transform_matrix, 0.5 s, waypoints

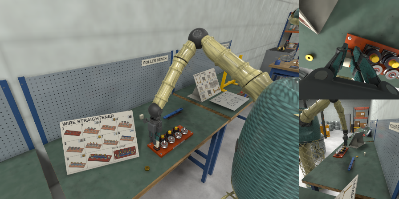R 631 -139 82, 0 -1 -100, -34 -94 1, 19. Base. Camera 290 603 808, 41 -79 -46, -88 -47 2
matrix: 0.939 -0.344 -0.005 0.631 -0.344 -0.939 -0.006 -0.139 -0.002 0.008 -1.000 0.082; gripper: 0.019
base: 0.000 0.000 0.000

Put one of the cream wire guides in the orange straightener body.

matrix: 0.939 -0.345 -0.004 0.631 -0.345 -0.939 -0.006 -0.140 -0.001 0.007 -1.000 0.058; gripper: 0.009
